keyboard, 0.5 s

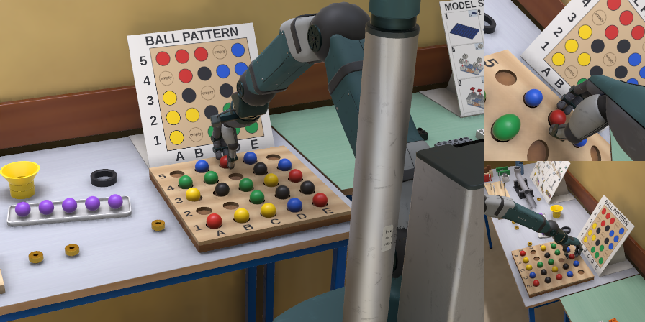R -25 765 1561, -1 100 2, -40 -2 92, 30, tips 15 25 125, 24 70 125, 6 70 125. Base. Camera 1570, 0 44 90, 100 -1 0

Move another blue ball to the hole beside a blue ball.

> d34 r25 w15 e3 z11 thumb 0 -2 0 index 0 1 0 middle 0 1 0
